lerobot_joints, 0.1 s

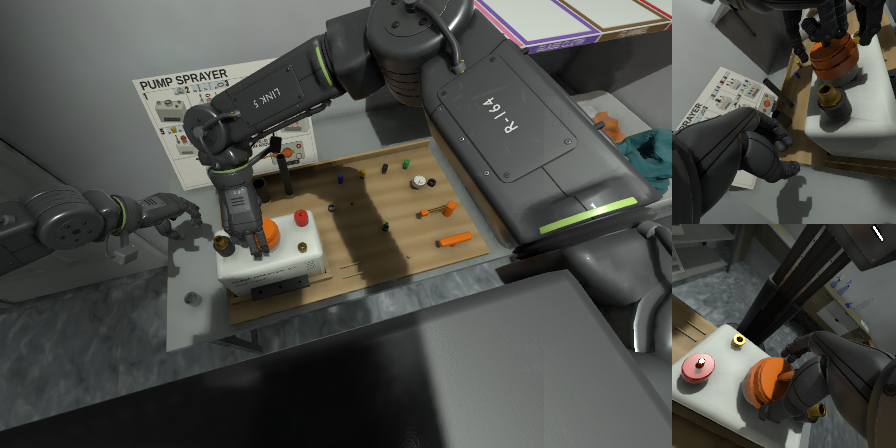R joints 100 -1 -120 81 -40 72 65, 387 63 216, 8 1 -100, -100 5 -8, 68, tips 13 -1 104, 20 80 105, 6 80 105, -8 34 56, -18 33 50. L joints 87 70 -111 120 73 -33 6, 444 209 191, 0 0 -100, -65 76 0, 21, tips 12 -23 105, 20 -56 105, 5 -56 105, -8 -34 55, -18 -33 50. Torso joints 851. Base. Head -15 61. Camera 118 -15 683, 46 -13 -88, -26 -97 0
{"right_j1.pos": 100.0, "right_j2.pos": -1.2, "right_j3.pos": -120.2, "right_j4.pos": 81.2, "right_j5.pos": -40.2, "right_j6.pos": 72.0, "right_j7.pos": 65.0, "right_grip.pos": 85, "right_thumb_x.pos": 12.7, "right_thumb_y.pos": -0.9, "right_thumb_z.pos": 104.2, "right_index_x.pos": 19.7, "right_index_y.pos": 80.0, "right_index_z.pos": 105.2, "right_middle_x.pos": 5.7, "right_middle_y.pos": 79.9, "right_middle_z.pos": 105.4, "right_ring_x.pos": -8.2, "right_ring_y.pos": 34.1, "right_ring_z.pos": 55.5, "right_little_x.pos": -18.0, "right_little_y.pos": 32.9, "right_little_z.pos": 50.1, "left_j1.pos": 86.9, "left_j2.pos": 69.8, "left_j3.pos": -110.8, "left_j4.pos": 120.2, "left_j5.pos": 72.8, "left_j6.pos": -33.3, "left_j7.pos": 5.6, "left_grip.pos": 26, "left_thumb_x.pos": 12.5, "left_thumb_y.pos": -22.7, "left_thumb_z.pos": 104.8, "left_index_x.pos": 19.8, "left_index_y.pos": -56.0, "left_index_z.pos": 105.2, "left_middle_x.pos": 5.2, "left_middle_y.pos": -55.9, "left_middle_z.pos": 105.3, "left_ring_x.pos": -8.3, "left_ring_y.pos": -33.8, "left_ring_z.pos": 55.4, "left_little_x.pos": -17.9, "left_little_y.pos": -32.9, "left_little_z.pos": 49.9, "t1.pos": 851.0, "forward.pos": 0.0, "left.pos": 0.0, "turn_left.pos": 0.0, "pan.pos": -15.1, "tilt.pos": 61.2}

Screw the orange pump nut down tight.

{"right_j1.pos": 97.4, "right_j2.pos": -3.6, "right_j3.pos": -117.1, "right_j4.pos": 78.0, "right_j5.pos": -46.3, "right_j6.pos": 80.3, "right_j7.pos": 57.6, "right_grip.pos": 85, "right_thumb_x.pos": 12.6, "right_thumb_y.pos": -0.7, "right_thumb_z.pos": 104.2, "right_index_x.pos": 19.7, "right_index_y.pos": 80.0, "right_index_z.pos": 105.2, "right_middle_x.pos": 5.7, "right_middle_y.pos": 79.9, "right_middle_z.pos": 105.4, "right_ring_x.pos": -8.2, "right_ring_y.pos": 34.2, "right_ring_z.pos": 55.6, "right_little_x.pos": -17.9, "right_little_y.pos": 32.9, "right_little_z.pos": 50.1, "left_j1.pos": 86.9, "left_j2.pos": 69.8, "left_j3.pos": -110.8, "left_j4.pos": 120.2, "left_j5.pos": 72.8, "left_j6.pos": -33.3, "left_j7.pos": 5.7, "left_grip.pos": 26, "left_thumb_x.pos": 12.5, "left_thumb_y.pos": -22.6, "left_thumb_z.pos": 104.8, "left_index_x.pos": 19.8, "left_index_y.pos": -55.8, "left_index_z.pos": 105.1, "left_middle_x.pos": 5.1, "left_middle_y.pos": -56.3, "left_middle_z.pos": 105.3, "left_ring_x.pos": -8.3, "left_ring_y.pos": -33.8, "left_ring_z.pos": 55.6, "left_little_x.pos": -17.7, "left_little_y.pos": -32.9, "left_little_z.pos": 49.9, "t1.pos": 851.1, "forward.pos": 0.0, "left.pos": 0.0, "turn_left.pos": 0.0, "pan.pos": -15.1, "tilt.pos": 61.2}
